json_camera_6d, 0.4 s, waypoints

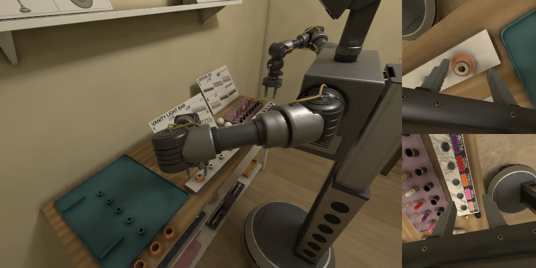R 467 -258 1219, 7 81 59, 79 32 -53, 45. L -18 191 849, 7 81 58, -99 13 -6, 66. Base. Camera 722, -7 -81 -59
{"right": {"position": [0.467, -0.258, 1.219], "rotation": [0.609, -0.500, 0.616, 0.790, 0.316, -0.525], "gripper": 0.045}, "left": {"position": [-0.018, 0.191, 0.849], "rotation": [0.127, 0.574, -0.809, -0.990, 0.130, -0.063], "gripper": 0.066}, "base": [0.000, 0.000, 0.000]}

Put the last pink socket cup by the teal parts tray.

{"right": {"position": [0.467, -0.258, 1.219], "rotation": [0.611, -0.499, 0.615, 0.789, 0.316, -0.528], "gripper": 0.045}, "left": {"position": [-0.010, 0.187, 0.862], "rotation": [0.123, 0.579, -0.806, -0.990, 0.129, -0.059], "gripper": 0.066}, "base": [0.000, 0.000, 0.000]}
